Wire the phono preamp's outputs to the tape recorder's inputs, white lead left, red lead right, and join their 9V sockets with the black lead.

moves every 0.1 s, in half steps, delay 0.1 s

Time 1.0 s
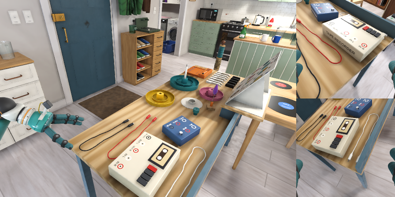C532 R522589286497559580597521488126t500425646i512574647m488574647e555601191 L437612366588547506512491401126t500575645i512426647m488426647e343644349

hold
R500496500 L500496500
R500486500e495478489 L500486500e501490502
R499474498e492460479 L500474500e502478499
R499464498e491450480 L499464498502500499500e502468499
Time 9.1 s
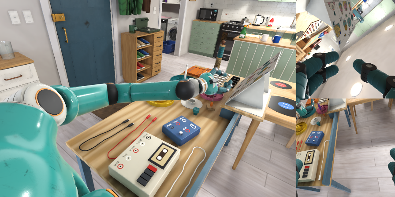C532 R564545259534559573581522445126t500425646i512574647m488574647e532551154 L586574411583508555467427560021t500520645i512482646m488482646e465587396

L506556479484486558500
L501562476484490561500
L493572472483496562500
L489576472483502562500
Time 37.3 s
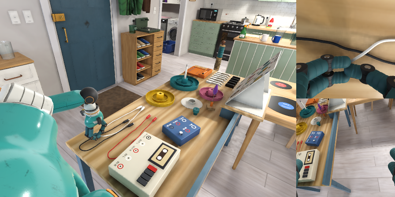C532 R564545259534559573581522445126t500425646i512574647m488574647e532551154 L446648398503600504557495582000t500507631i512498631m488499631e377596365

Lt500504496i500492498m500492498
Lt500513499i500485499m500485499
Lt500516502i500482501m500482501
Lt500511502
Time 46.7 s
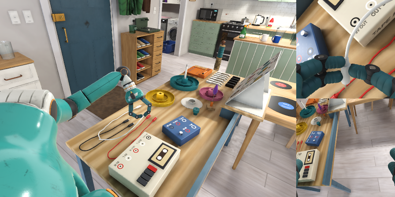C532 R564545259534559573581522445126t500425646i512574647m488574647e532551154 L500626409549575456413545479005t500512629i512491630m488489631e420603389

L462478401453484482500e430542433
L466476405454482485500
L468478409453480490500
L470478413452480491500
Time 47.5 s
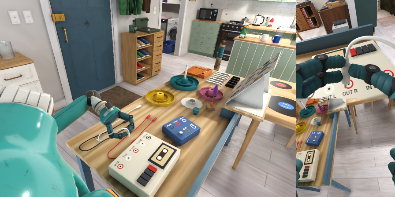C532 R564545259534559573581522445126t500425646i512574647m488574647e532551154 L486616369576528442436525427005t500512630i512492630m488489631e394620354

L499524452465478496500
L508542476472482497500
L508548489481488498500
L505542496
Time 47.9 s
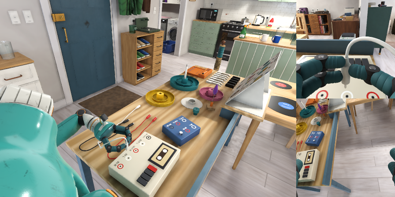C532 R564545258534559573581522445126t500425646i512574647m488574647e532551154 L487622360586512450449507414005t500512630i512492630m488489631e390625333

L500524500497498500500
L500508500
hold
hold
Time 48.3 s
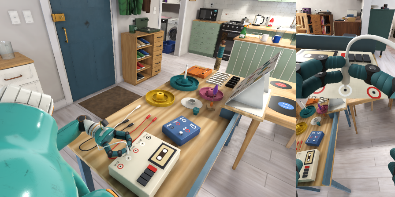C532 R564545259534559573581522445126t500425646i512574647m488574647e532551154 L487627360586511451450504413005t500512630i512492630m488489631e392626329

L502506501497500498500
L503510500494500495500
L503510500
L504510498
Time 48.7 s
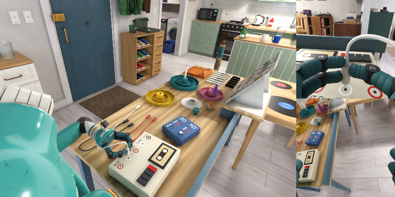C532 R564545259534559573581522445126t500425646i512574647m488574647e532551154 L487628360587508450450503413005t500512630i512492630m488489631e392627329

L505510496
L504508498
L503508500
L500510500
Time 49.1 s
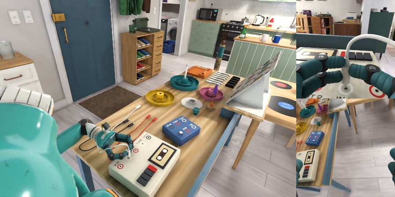C532 R564545259534559573581522445126t500425646i512574647m488574647e532551154 L488630360587508450450503413005t500512630i512492630m488489631e393627328

L497508500500500500500
hold
hold
L500502500
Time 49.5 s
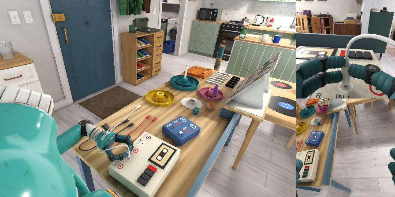C532 R564545258534559573581522445126t500425646i512574647m488574647e532551154 L488631359587508450450503413005t500512630i512492630m488489631e394627328

L500498500
L500490500
L499484502
L498486503
L498490503
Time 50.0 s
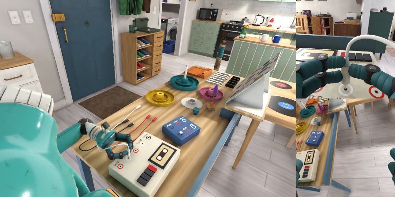C532 R564545259534559573581522445126t500425646i512574647m488574647e532551154 L488628360586508450450503413005t500512630i512492630m488489631e393627329

hold
hold
hold
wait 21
L497504500
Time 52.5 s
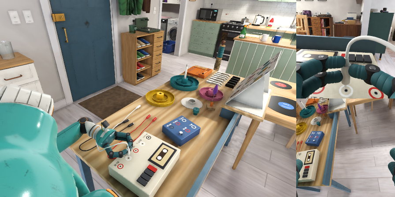C532 R564545259534559573581522445126t500425646i512574647m488574647e532551154 L488628360587508450450503413005t500512630i512492630m488489631e393627329

L496508499
L498506499
L501504498e509506494
L504506498e509506494
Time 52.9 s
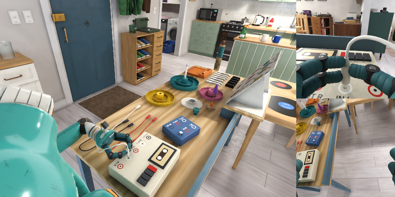C532 R564545259534559573581522445126t500425646i512574647m488574647e532551154 L487629360587508450450503413005t500512630i512492630m488489631e393627329

L505508496
L504508498
L500510500
hold
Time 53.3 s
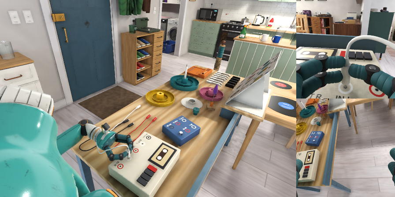C532 R564545258534559573581522445126t500425646i512574647m488574647e532551154 L488631359587508450450503413005t500512630i512492630m488489631e394628328

hold
hold
L499508502
L499512502
L499514502
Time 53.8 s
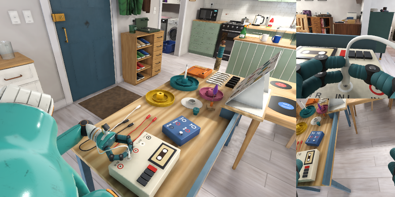C532 R564545258534559573581522445126t500425646i512574647m488574647e532551154 L488632359586508450450503413005t500512630i512492630m488489631e394628327

L497516500
L497520500
L499520502
hold
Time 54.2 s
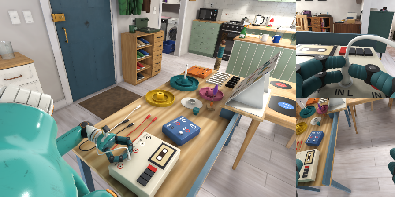C532 R564545258534559573581522445126t500425646i512574647m488574647e532551154 L488633359587507450450504413005t500512629i512492630m488489631e395628327

hold
L499510502
L499506502
L499502502
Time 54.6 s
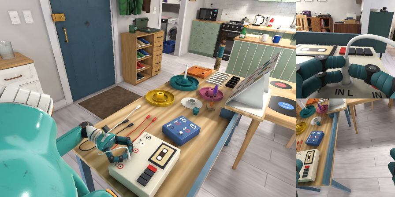C532 R564545258534559573581522445126t500425646i512574647m488574647e532551154 L488633359586507450450503414005t500512630i512491630m488489631e395628327

L499500502
hold
L499504502
hold
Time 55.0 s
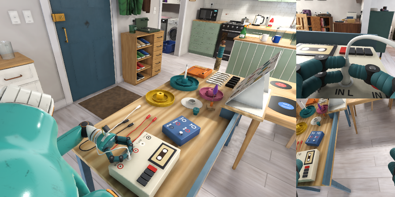C532 R564545258534559573581522445126t500425646i512574647m488574647e532551154 L488633360586507450450503413005t500512630i512492630m488489631e395628327

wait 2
Lt500486491i500511494m500512493
Lt500495496i500502497m500504496
Lt500505501i500492500m500494499
Lt500509500i500489500m500491500
Lt500509501i500488501m500490501
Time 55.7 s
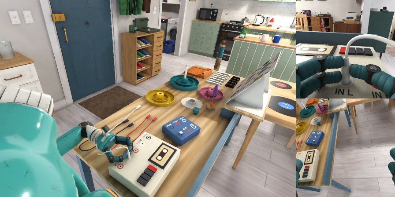C532 R564545258534559573581522445126t500425646i512574647m488574647e532551154 L488634360587508450450503413014t500516630i512486630m488485630e395628327

Lt500506500i500493501m500494501
Lt500502499i500498500m500498500
hold
Lt500499500
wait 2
